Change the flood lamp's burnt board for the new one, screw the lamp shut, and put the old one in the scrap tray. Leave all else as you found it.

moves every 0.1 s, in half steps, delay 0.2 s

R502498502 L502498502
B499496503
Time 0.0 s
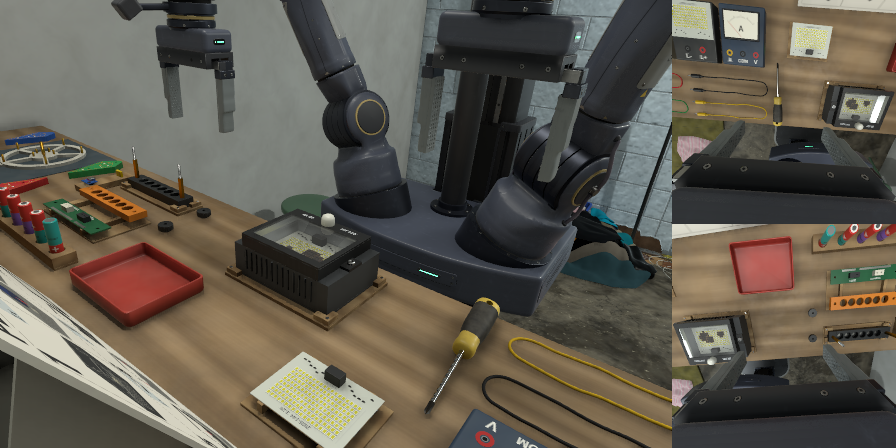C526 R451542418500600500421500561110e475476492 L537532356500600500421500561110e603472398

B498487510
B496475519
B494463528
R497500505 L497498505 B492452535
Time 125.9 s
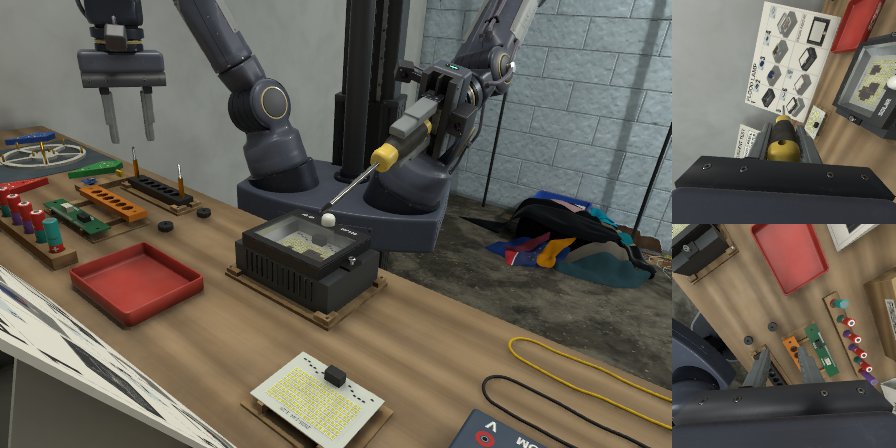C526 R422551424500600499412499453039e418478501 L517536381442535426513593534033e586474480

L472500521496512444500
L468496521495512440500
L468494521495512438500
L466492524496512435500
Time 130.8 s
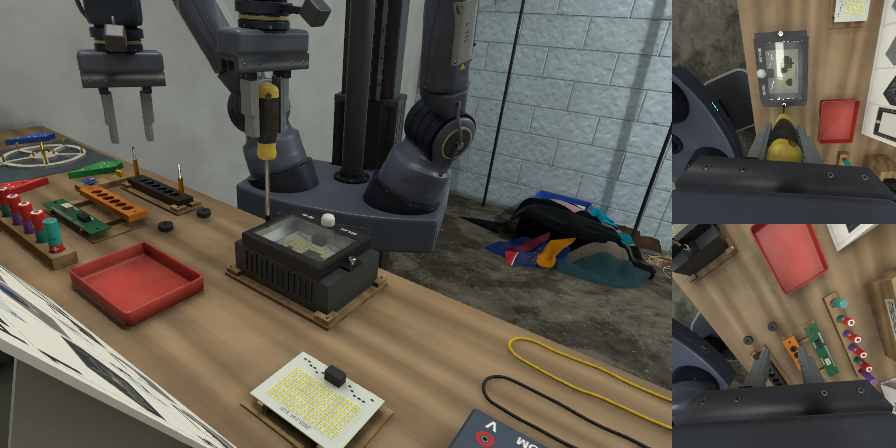C526 R422551424500600499412499453039e418478501 L478540403500600501446500416032e542473447

L505502503500382498500
L503500503500398498500
L503500503502422498500
L503500503502442500500
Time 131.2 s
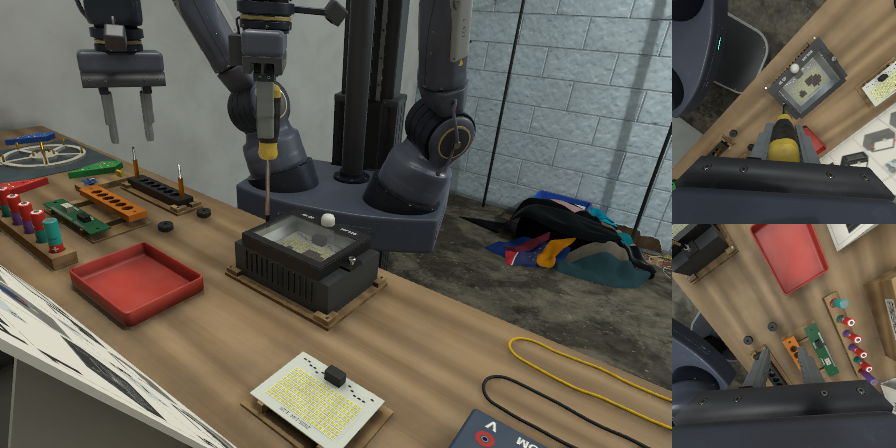C526 R422551424500600499412499453039e418478501 L478540403500600500521500402029e540472451

L503500503500460500500
L503500503500478500500
hold
hold
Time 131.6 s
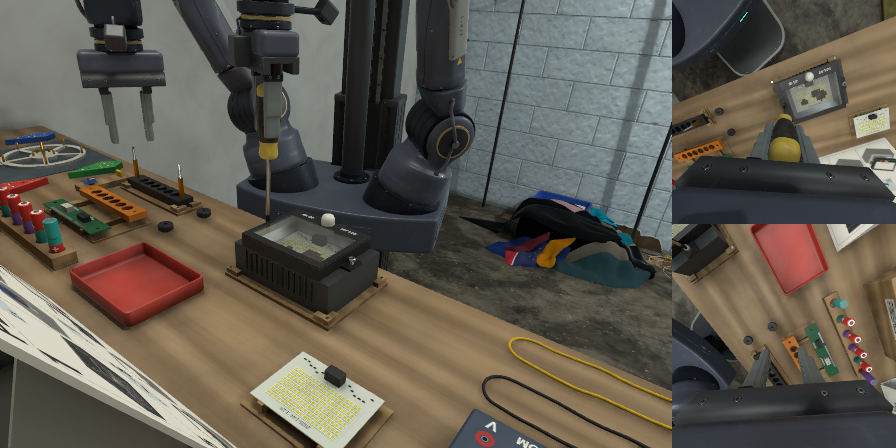C526 R422551424500600499412499453039e418478501 L478540403500600499548500412029e539472453

L502500502502512500500
L502500502502528500500
L502502502502536500500
L502502502500538500500
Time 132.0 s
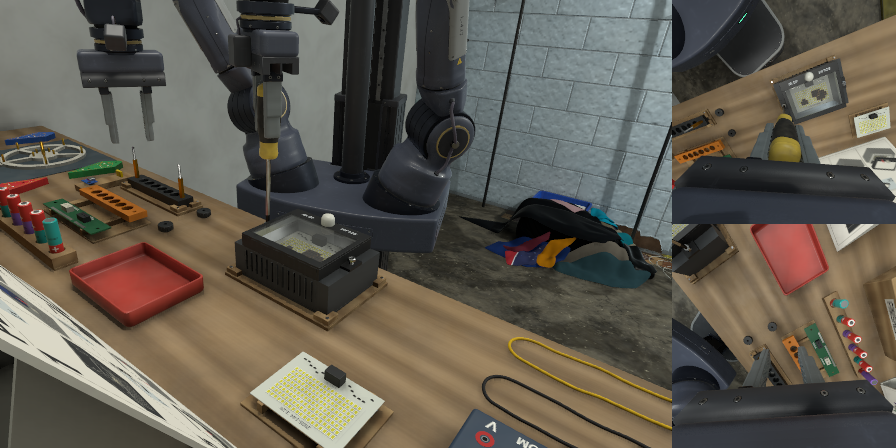C526 R422551424500600499412499453039e418478501 L478540403500600500540500408029e539472452

L502502502500538500500
L502502502502540500500
L500502502502540500500
L500504502500540500500
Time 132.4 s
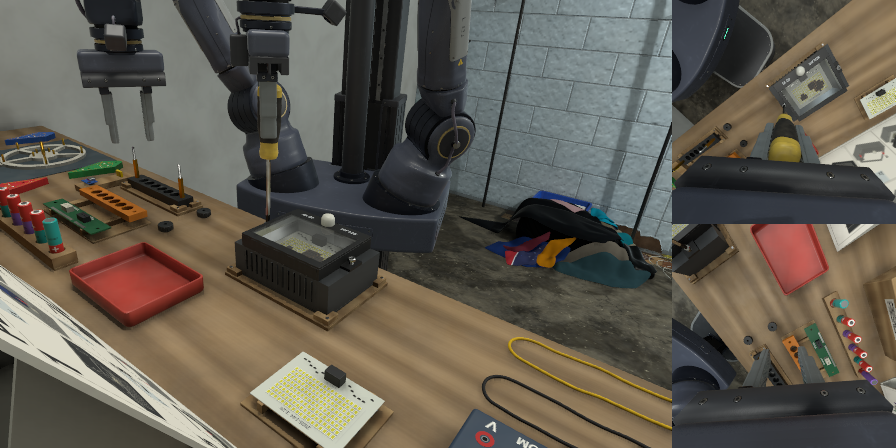C526 R422551424500600499412499453039e418478501 L478540403500600500513500401029e540472451

L502504502500538500500
L502502502502538500500
L502504502502538500500
L500504502500540500500
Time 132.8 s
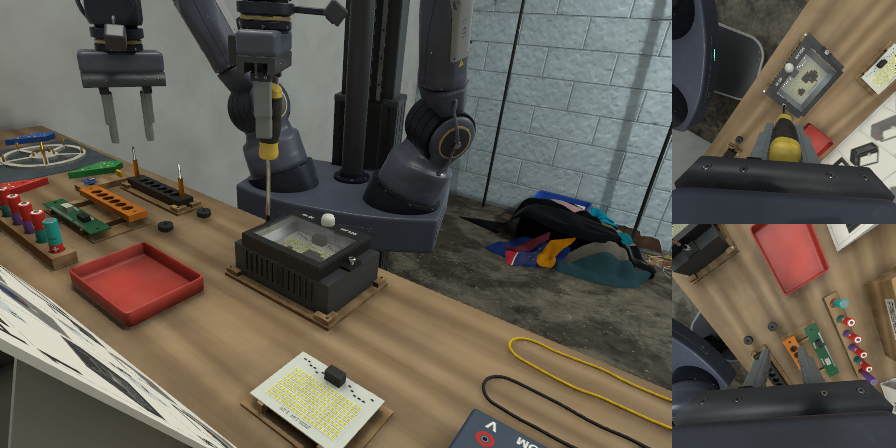C526 R422551424500600499412499453039e418478501 L478540403500600500486500401029e541472450

L500504502500540500500
L500502502502540500500
L500502502502540500500
L502502502500536500500
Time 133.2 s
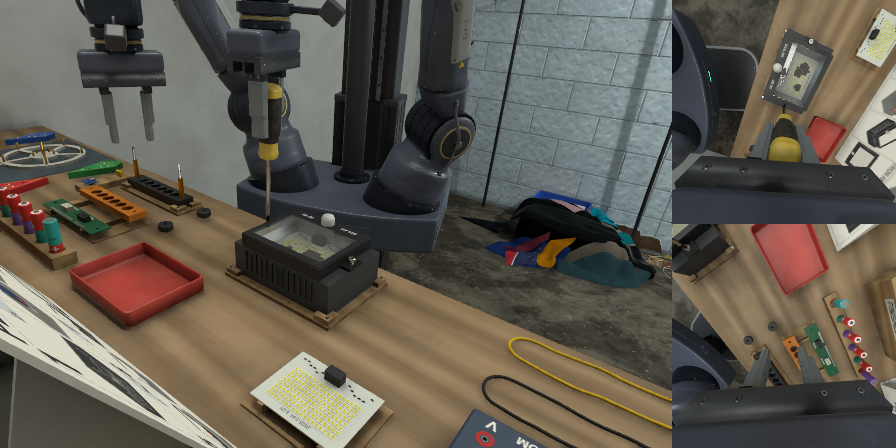C526 R422551424500600499412499453039e418478501 L478540403500600500459500409029e541473448

L503502503500524500500
hold
hold
L500504502502528500500
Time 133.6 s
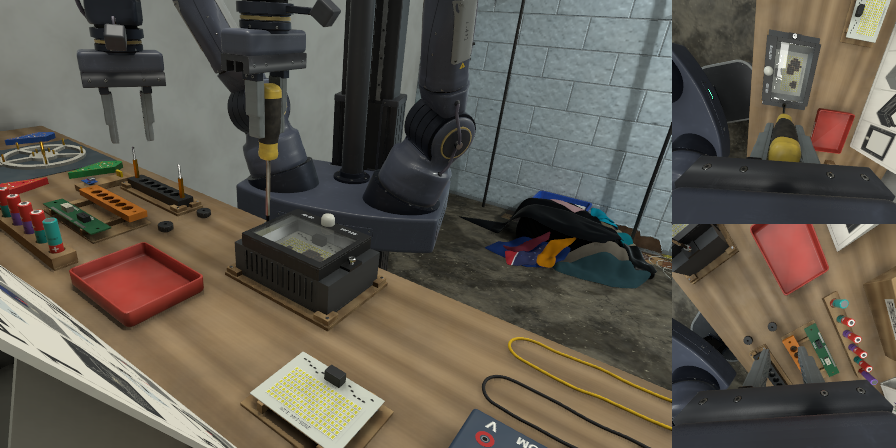C526 R422551424500600499412499453039e418478501 L478540403500600499444500417029e542473448

L500504502502558500500
L500504502502578500500
L500504502502592500500
L500504502502604500500
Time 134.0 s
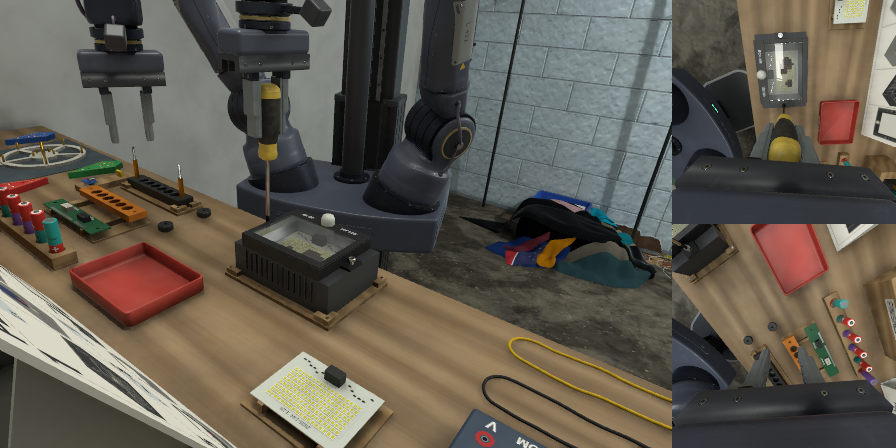C526 R422551424500600499412499453039e418478501 L478540402500600499419500441029e543473446

L500506502502614500500
L500506502502618500500
L500506502502618500500
L500506502502618500500
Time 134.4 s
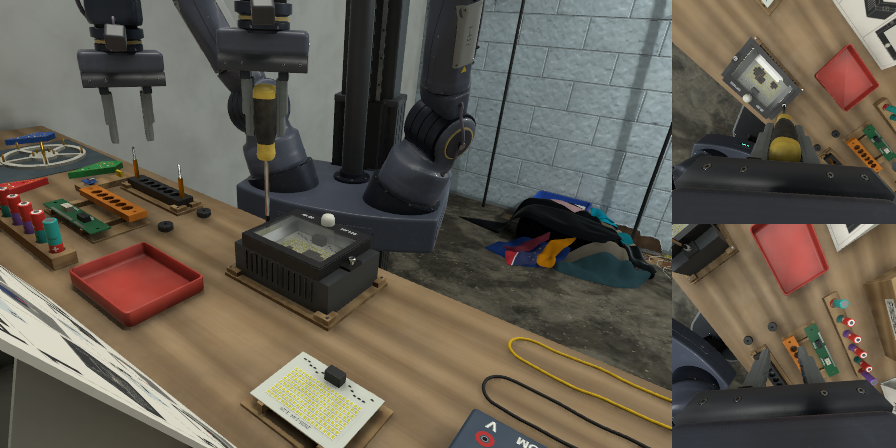C526 R422551424500600499412499453039e418478501 L477540402500600499401500517029e545474442

L501506504502618500500
L501506504502618500500
L501506504500618500500
L501506504502618500500e509514474
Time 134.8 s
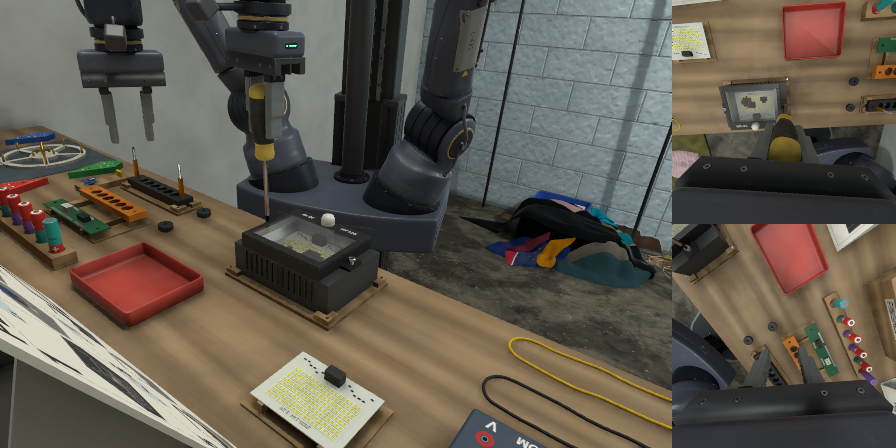C526 R422551424500600499412499453039e418478501 L477540403500600499448500585029e547476439

L500506502502618500500
L500506502502618500500
L501506504500616500500
L501504504500620500500
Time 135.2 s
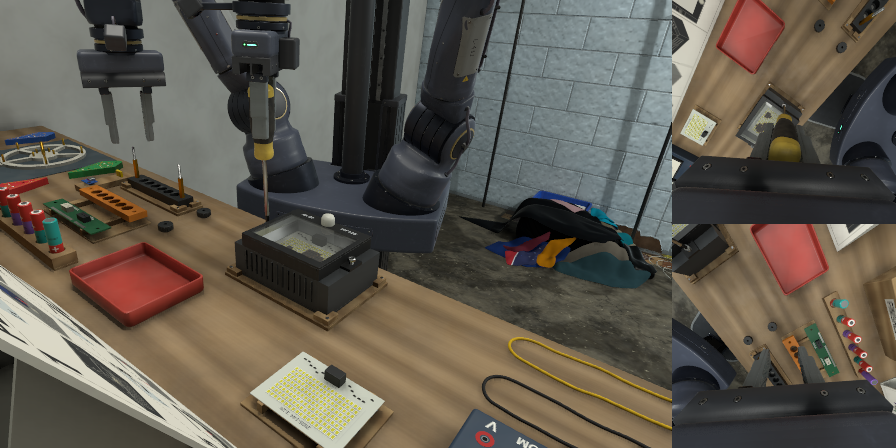C526 R422551424500600499412499453039e418478501 L477540403500600500529500596029e549478434

L503504503500616500500
L502504502500616500500
L502504502500618500500
L502504502500618500500
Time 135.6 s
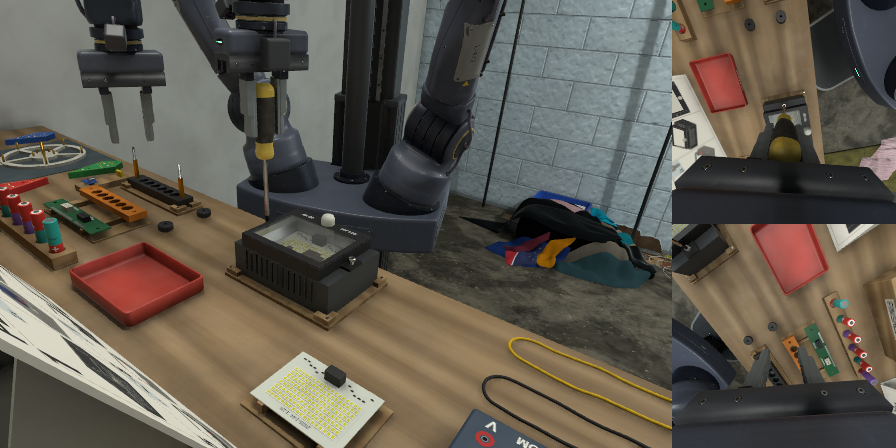C526 R422551424500600499412499453039e418478501 L477540404500600500592500540029e550481430

L502504502500620502500
L502504502500616502500
L500504502500614502500e508522470
L500504502500600502500
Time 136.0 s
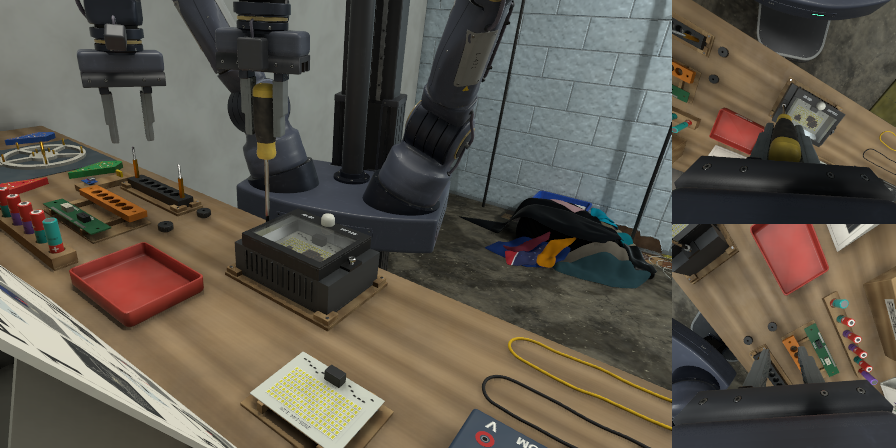C526 R422551424500600499412499453039e418478501 L478540404500600500591500458029e552483426

L500504502500580502500
L500504502500558502500
L500504502500538502500
L500504502500520502500
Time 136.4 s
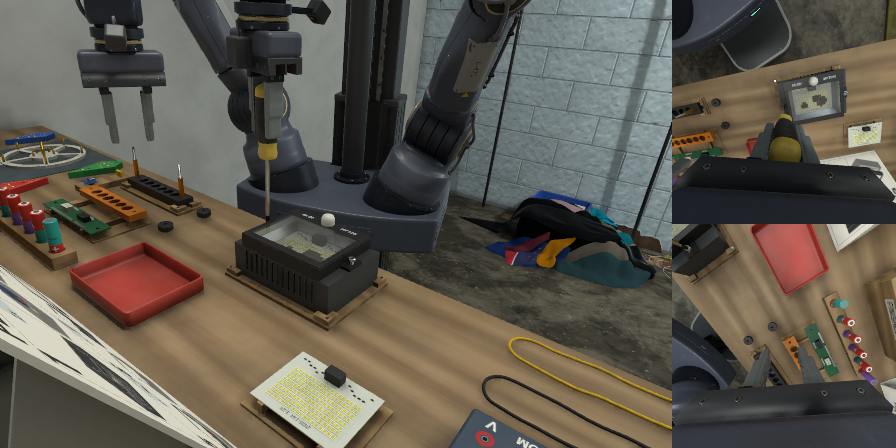C526 R422551424500600499412499453039e418478501 L478540403501600500551499414029e553487422

hold
hold
L498504500502454502500
L498506500500408502500
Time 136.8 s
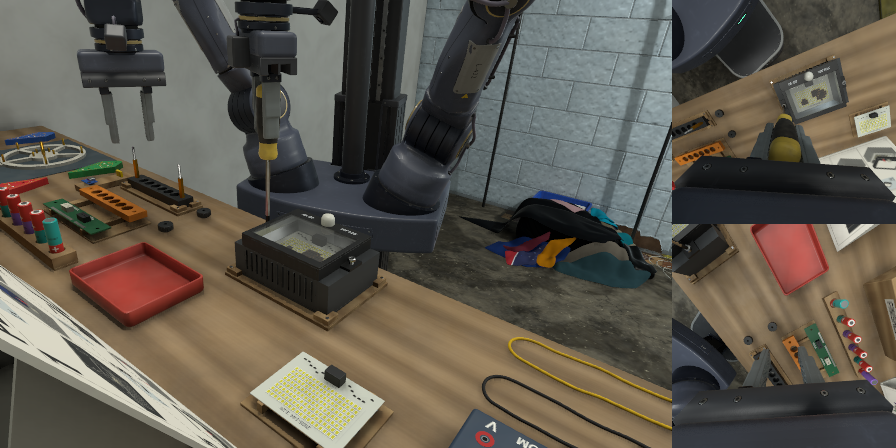C526 R422551424500600499412499453039e418478501 L478540403500600500544499410029e553487421

L498504502500388502500
L498504502500386502500
L498504502500384500500
L498504502500384500500
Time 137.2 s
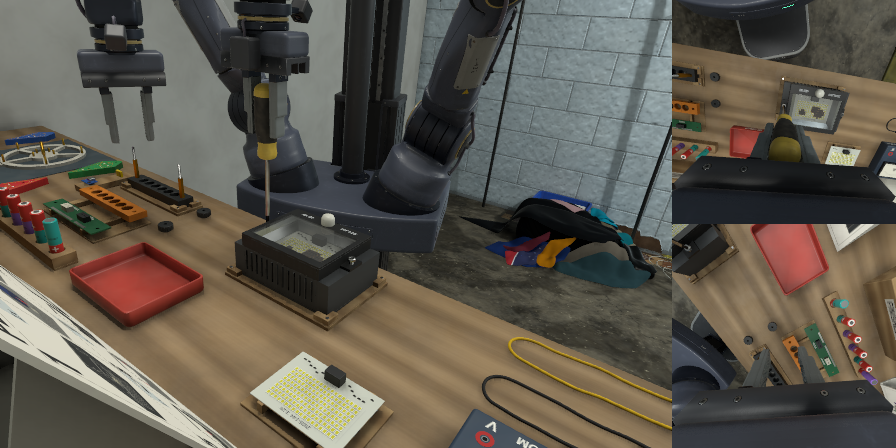C526 R422551424500600499412499453039e418478501 L478540404500600500593500464029e552483426

L498504502498384500500
L500504500500386500500
L500504500500384500500
L500504500500384500500
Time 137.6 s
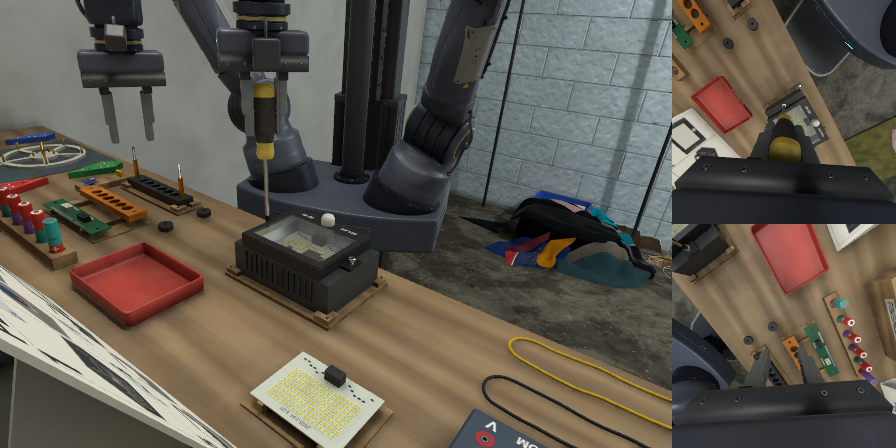C526 R422551424500600499412499453039e418478501 L477540404500600500589500546029e550480430

L502504502500384500500
L502504502500384500500
L502504502500384500500
L502504502500384500500
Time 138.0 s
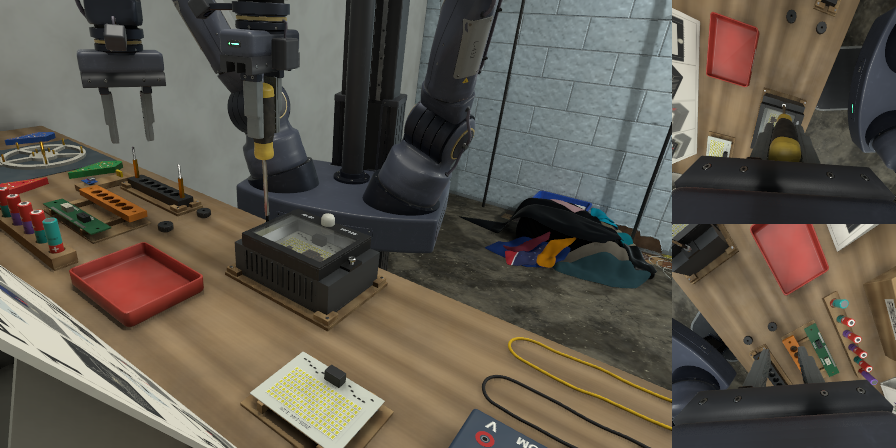C526 R422551424500600499412499453039e418478501 L477540403500600500523500597029e549478435

L502504502500384500500
L502504502500384500500
L502504502502382500500
L504504501502382500500
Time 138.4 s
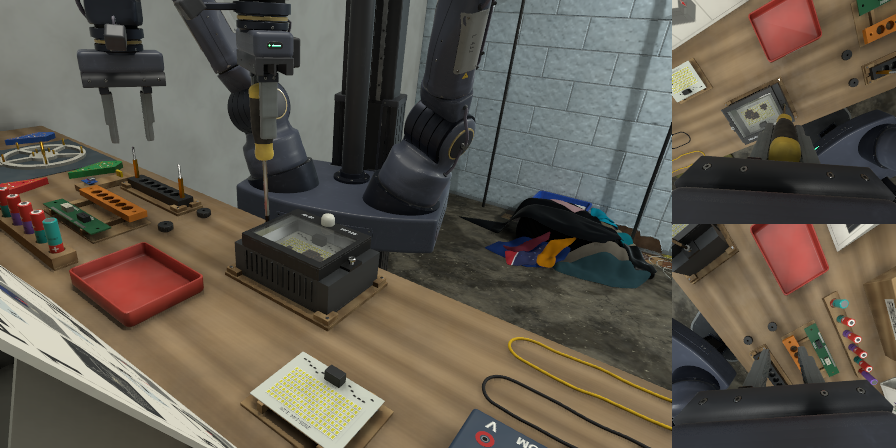C526 R422551424500600499412499453039e418478501 L477540403500600499443501582029e547476439

L503504503500384500500
L503504503500382500500
L503504503502384500500
L503504503502384500500
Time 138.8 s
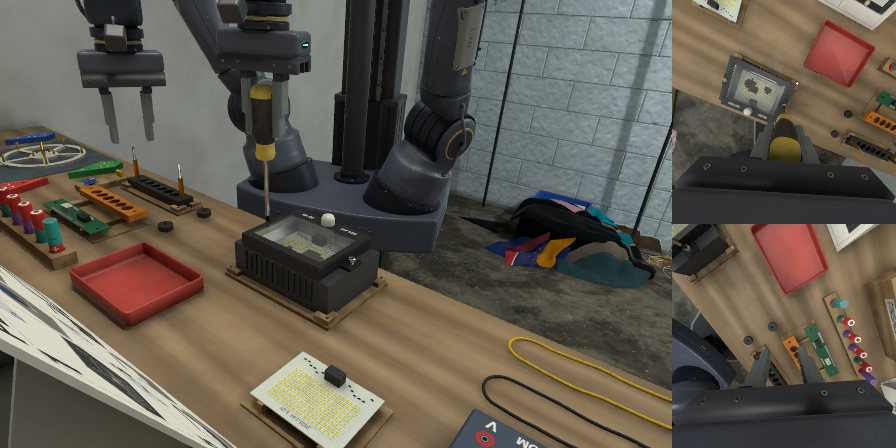C526 R422551424500600499412499453039e418478501 L477540402500600499401500510029e545474443

L501504506500384500500
L501504506500384500500
L501504504500384502500
L501504504502384502500e492498510
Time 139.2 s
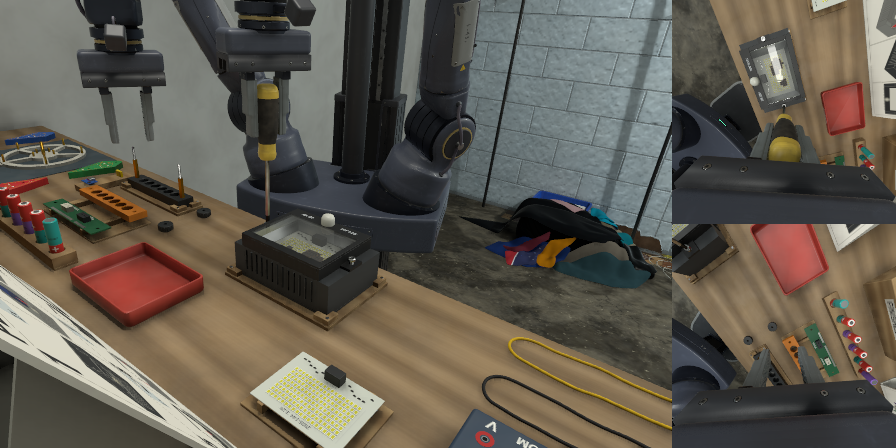C526 R422551424500600499412499453039e418478501 L478540403501600499427500432029e542473447

L499504504500384502500
L499504504500390502500
L499504504500404502500
L498504502500422502500
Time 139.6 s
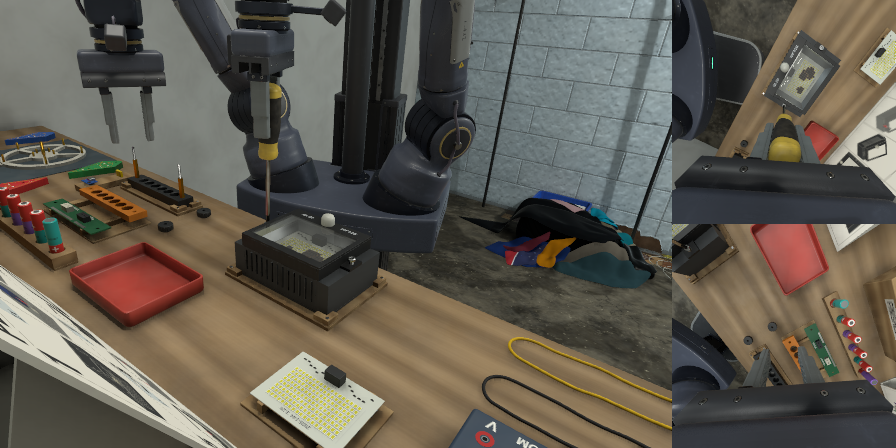C526 R422551424500600499412499453039e418478501 L478540403500600500502500400029e540472450

L498504502500444502500
L498504502500464502500
L500504502500482502500
hold
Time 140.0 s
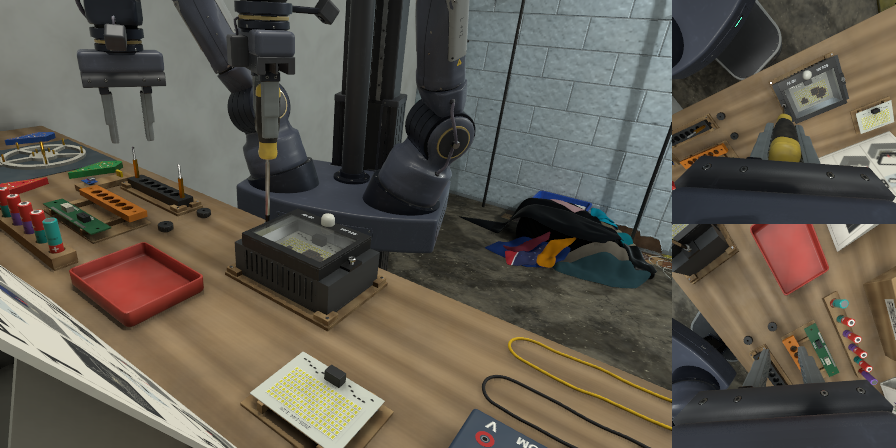C526 R422551424500600499412499453039e418478501 L478540403500600500544500410029e538472452

hold
L500486502
L502468500500504500500
L509458494500528500500
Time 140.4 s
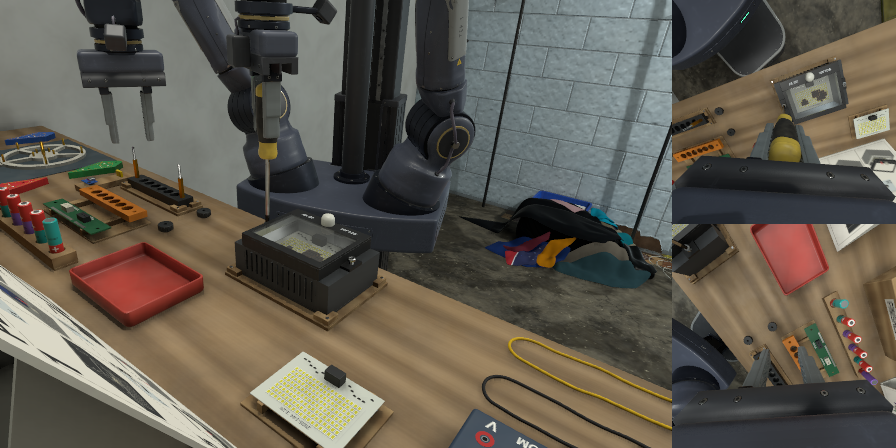C526 R422551424500600499412499453039e418478501 L478539403500600500547500412029e538472452

L523462485500556500500
L548474465500570502500
L570490448500570500500
L581498439500570500500
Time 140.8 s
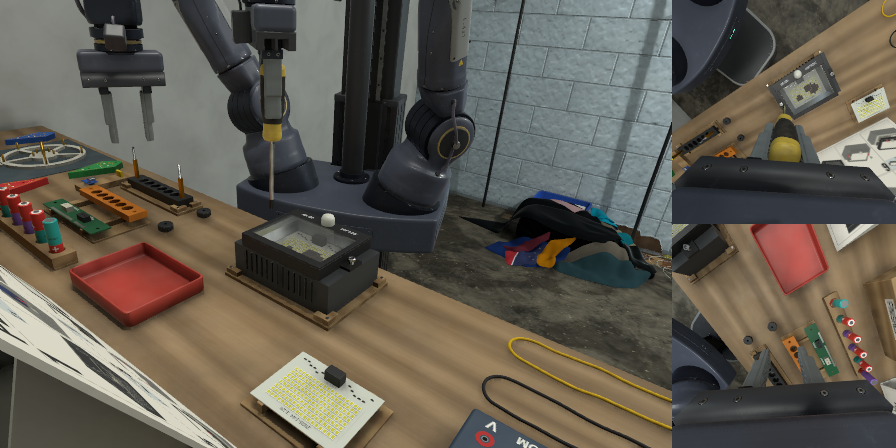C526 R422551424500600499412499453039e418478501 L483532399500600500515500401029e542472450

L580500437500570500500
L580498437500572500500
L577500442500570500500
L559506459500570500500
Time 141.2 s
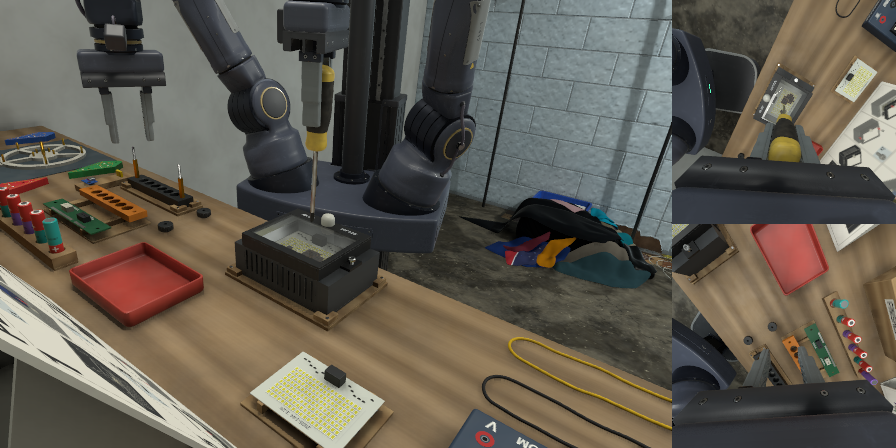C526 R422551424500600499412499453039e418478501 L500532386500600501464501407029e550473446

L539516471500568500500
L520524487498556500500
L507528496498542500500
L500518502500522500500
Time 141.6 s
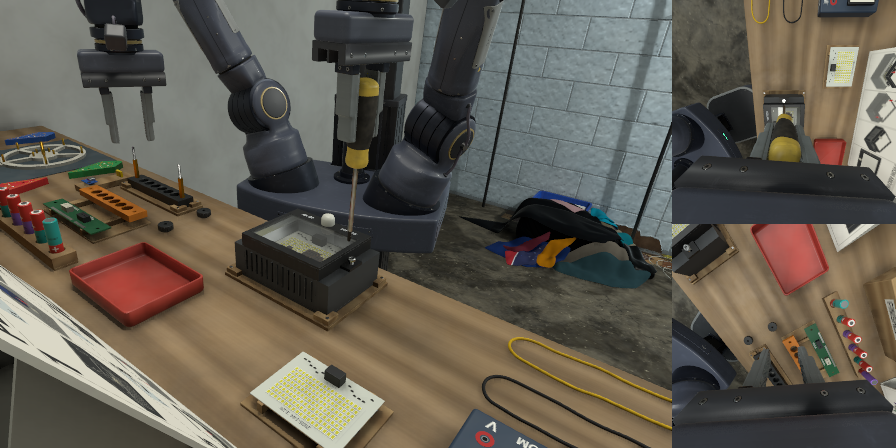C526 R422551424500600499412499453039e418478501 L509535379500600500425500434029e555474443

L500506502
hold
hold
hold
L502504502500454500500
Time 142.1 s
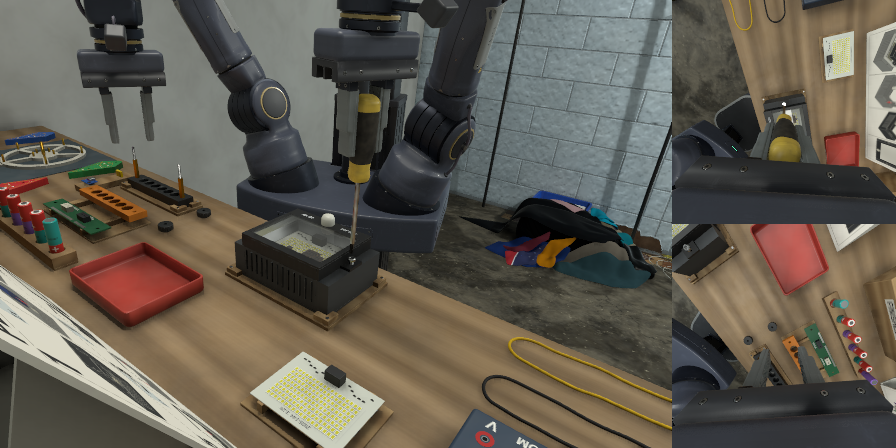C526 R422551424500600499412499453039e418478501 L509537379500600501419500441029e555474442

L504508499500416500500
L502512500500436500500
L500512502498482500500
L500510502498542500500
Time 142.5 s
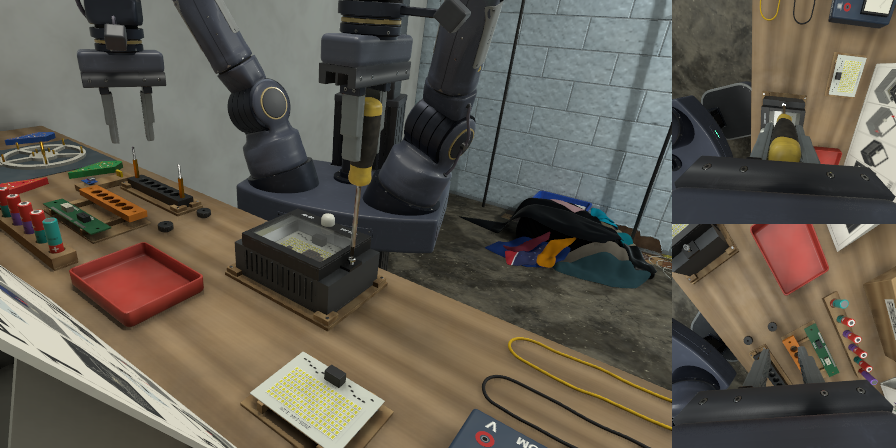C526 R422551424500600499412499453039e418478501 L509539378500600501448501415029e554474443

L500510500498590500500
L500510498500610500500
L500508498500614500500
L500508500500618500500
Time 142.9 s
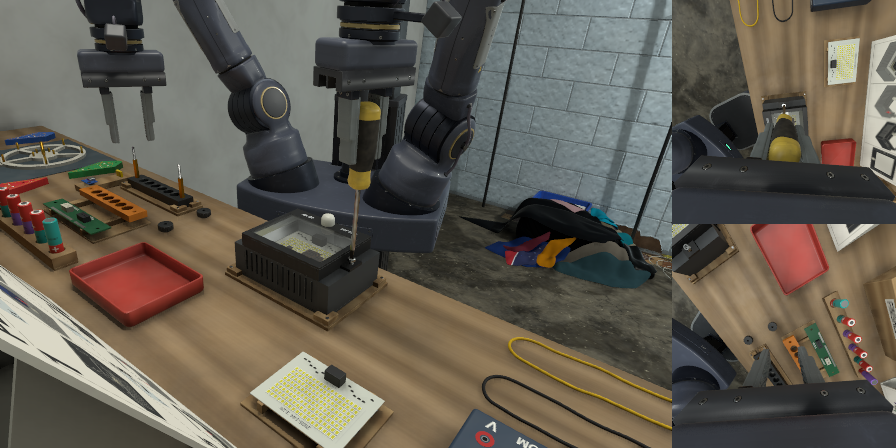C526 R422551424500600499412499453039e418478501 L509540378500600500413500451029e555474441

L500508500500616500500
L500508502500616500500
L500508502500618500500
L501508504500618500500
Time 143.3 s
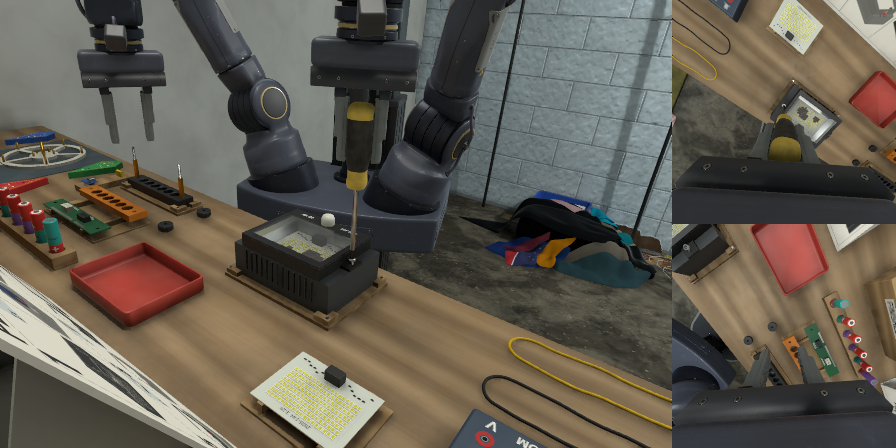C526 R422551424500600499412499453039e418478501 L508540378501600500405501531029e557476439

L501508504500616500500
L503508503500618502500
L502508502500616502500
L501508504500614500500
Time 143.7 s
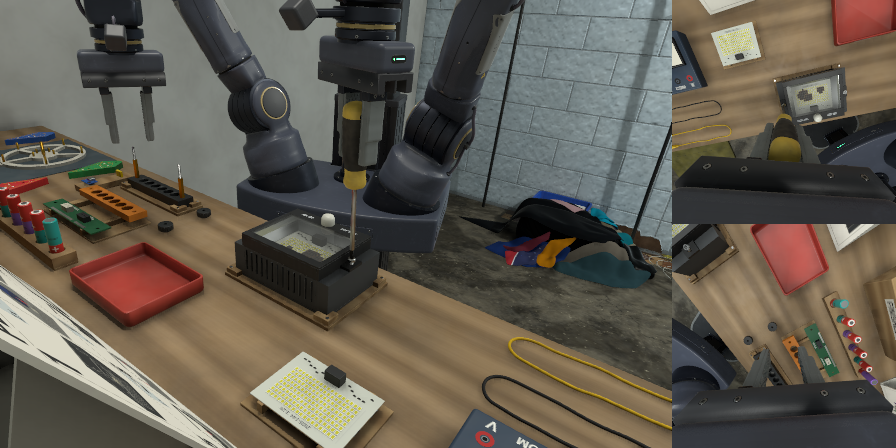C526 R422551424500600499412499453039e418478501 L508540379500600500462500592029e560477437

L501508504500616500500
L503508503500616500500
L503508503500614500500
L505508503500616500500
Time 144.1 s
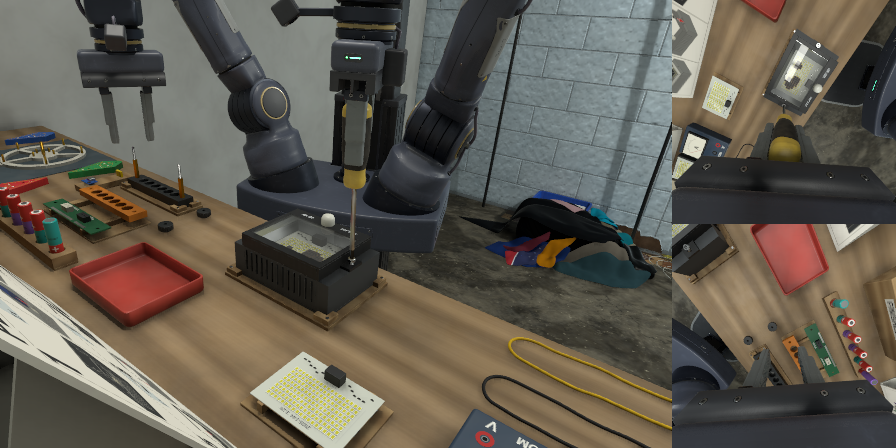C526 R422551424500600499412499453039e418478501 L508540380500600500543500590029e563478436

L504508501500618500500
L504508501500618500500
L504508501500618500500
L504508501500616500500
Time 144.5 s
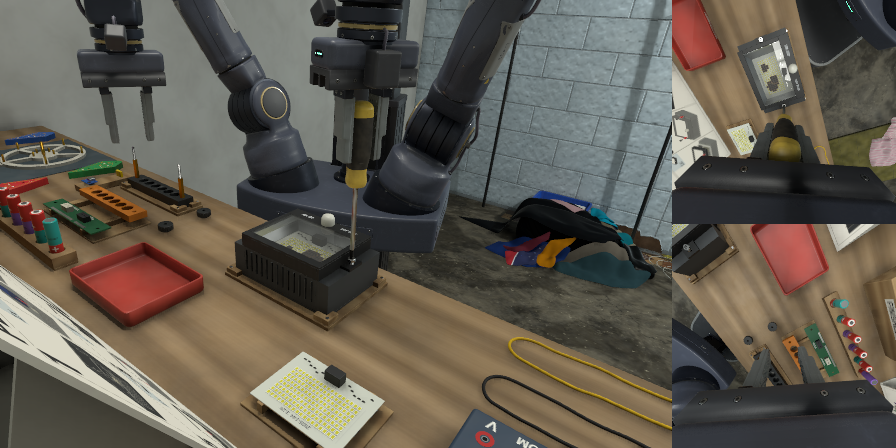C526 R422551424500600499412499453039e418478501 L508540380500600500596500528029e565479434

L504508501500616500500
L504508501500596500500
L502508500500576500500
L502508500500556500500e514514481
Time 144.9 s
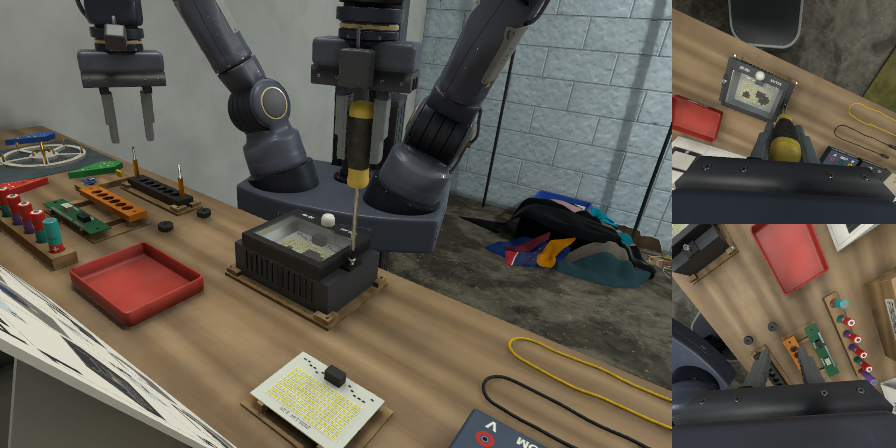C526 R422551424500600499412499453039e418478501 L509540380500600500588500452029e567481432

L502508502500538500500e525528466
L504508501500520500500e524526470
L504508499500508500500
hold
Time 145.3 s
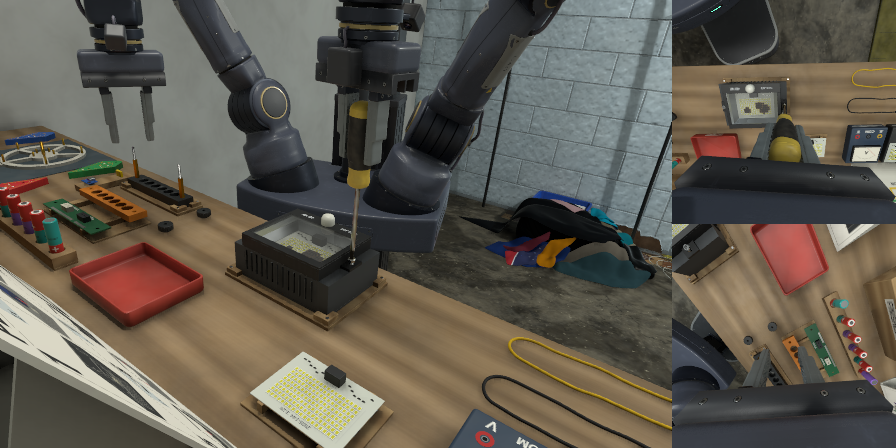C526 R422551424500600499412499453039e418478501 L509540380500600500570500429029e571485427

L502508502
L502508502500492500500
L502508502500452500500
L500508502500410500500
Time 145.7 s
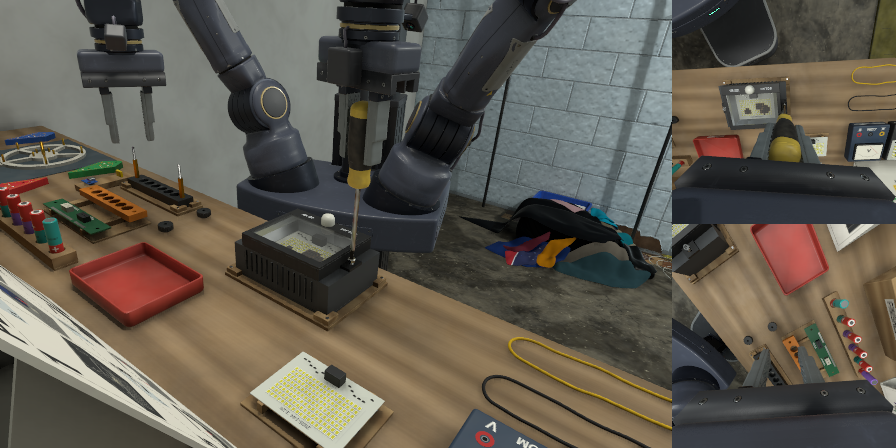C526 R422551424500600499412499453039e418478501 L509540380500600500571500430029e571485427

L500508502500388500500
L500508502500382500500
L500508502500382500500
L498508502500384500500
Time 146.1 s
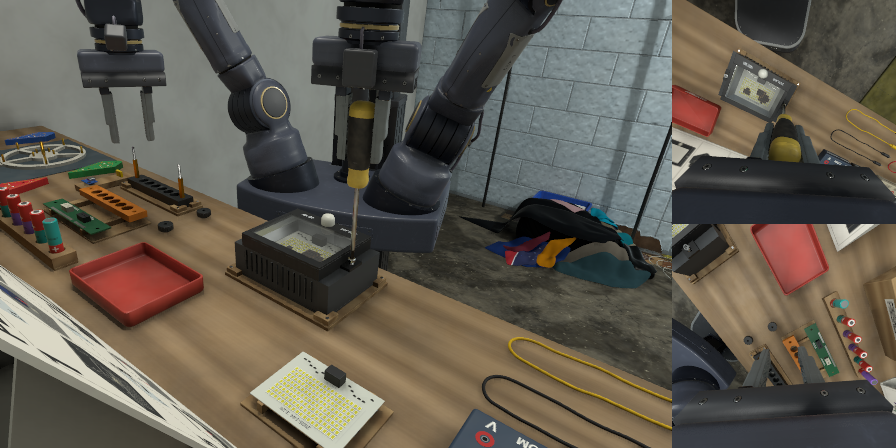C526 R422551424500600499412499453039e418478501 L509540380499600500600501497029e569482430

L500508500500384500500
L500508500500380500500
L500508500500380500500
L502508500500382500500
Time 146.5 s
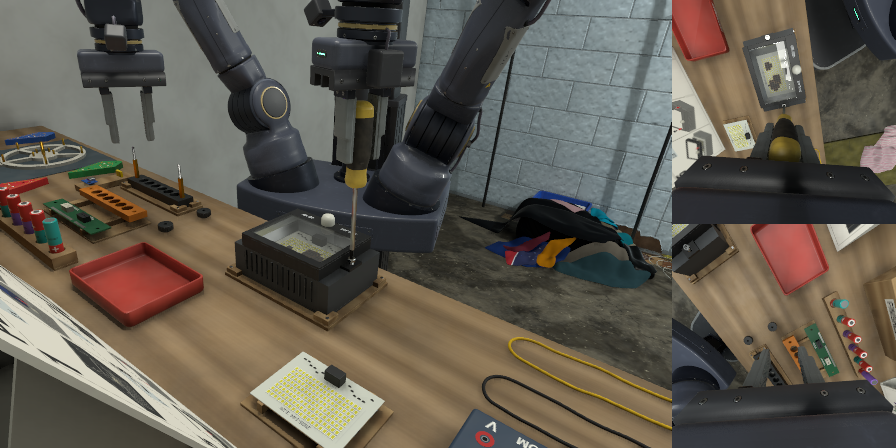C526 R422551424500600499412499453039e418478501 L508540380499600500568501573029e566480432

L502508500500382500500
L502508500500382500500
L502508500500380500500
L502508500500382500500
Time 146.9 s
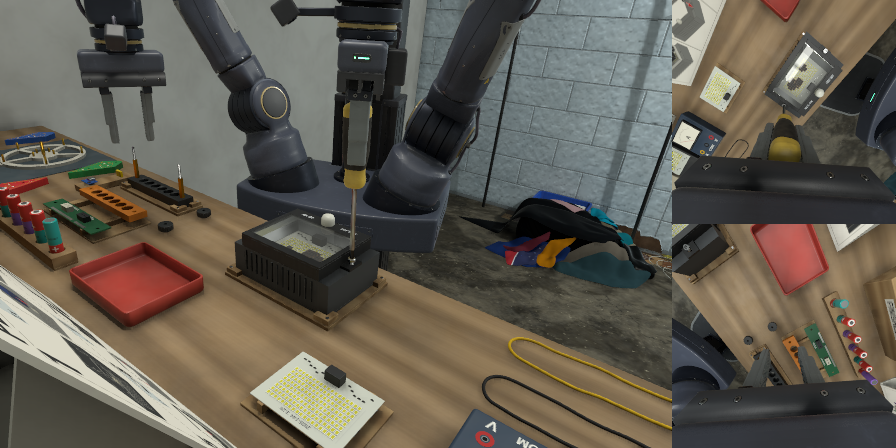C526 R422551424500600499412499453039e418478501 L508540379500600499488501599029e564478435

L502508500500382500500
L502508500500382500500
L504508499500382502500
L504510499500382502500
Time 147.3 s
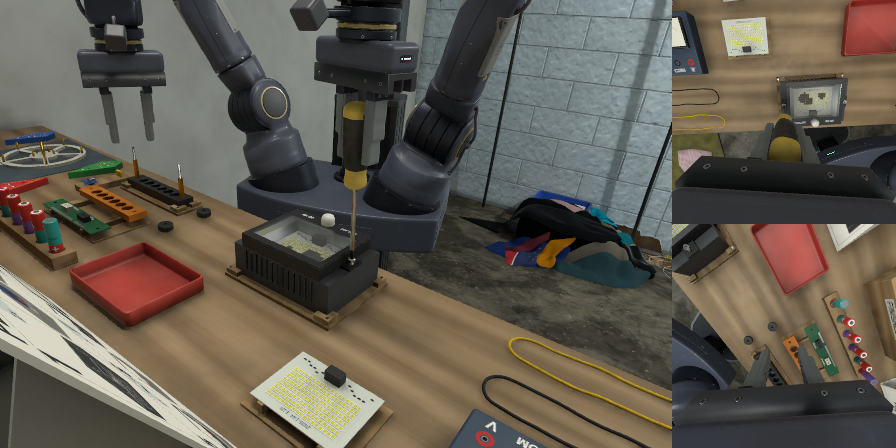C526 R422551424500600499412499453039e418478501 L508540379501600499417501556029e561477437

L504510501500382500500
L502510502500384500500e493498504
L502510502500382500500
L504510501500382500500
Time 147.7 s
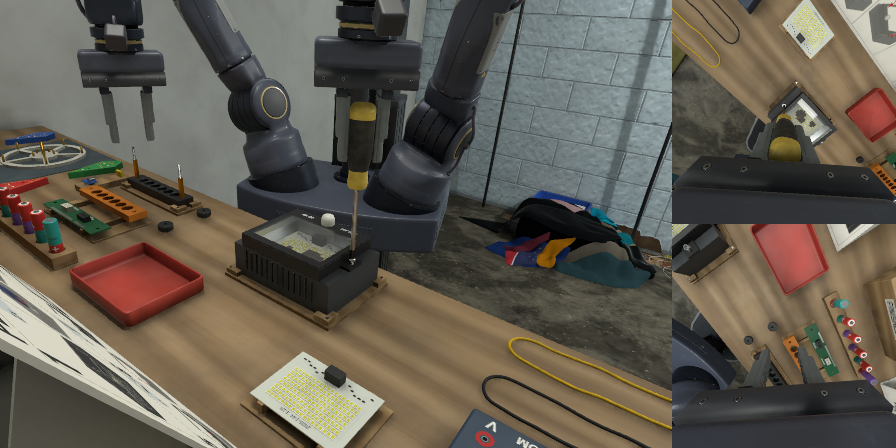C526 R422551424500600499412499453039e418478501 L508540378500600500404500473029e559476439

L502510502500380500500
L503510503500382500500
L503510503500384500500
L503510503500384500500
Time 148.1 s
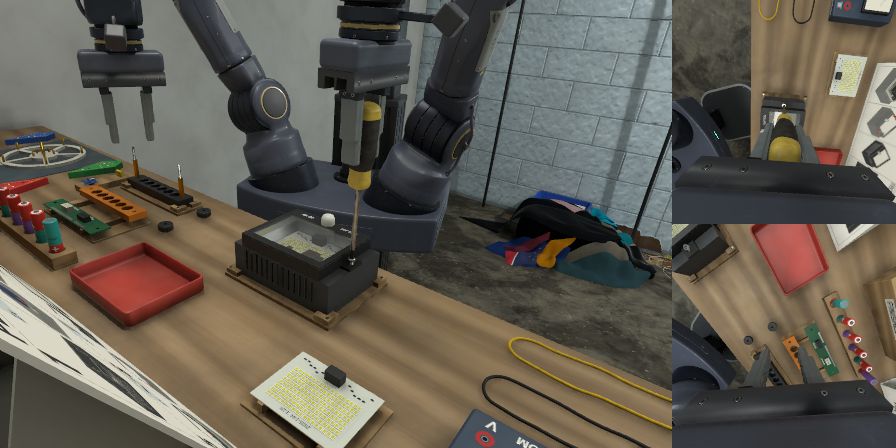C526 R422551424500600499412499453039e418478501 L509540379500600500458501409029e557475441

L503510503500380500500
L501510504500384500500
L501510504500400500500
L500510502500420500500
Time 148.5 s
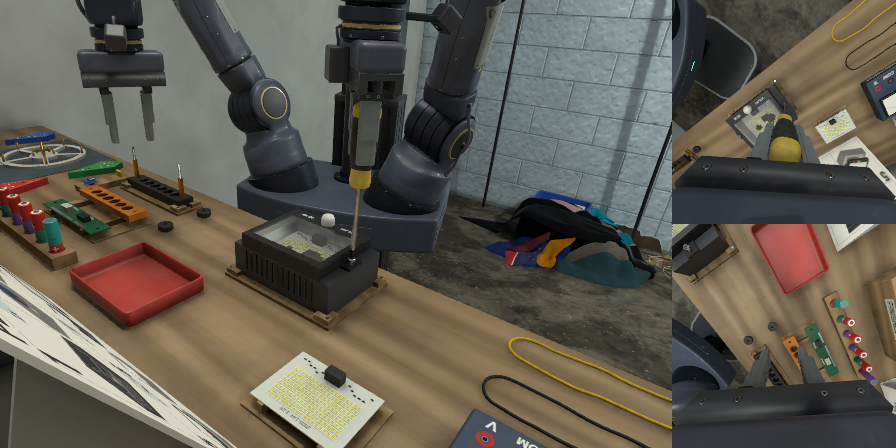C526 R422551424500600499412499453039e418478501 L509540379500600500540500408029e554474443

L502510502500444500500
L500510502500464500500e474496514
L502510502500480500500e473496516
hold
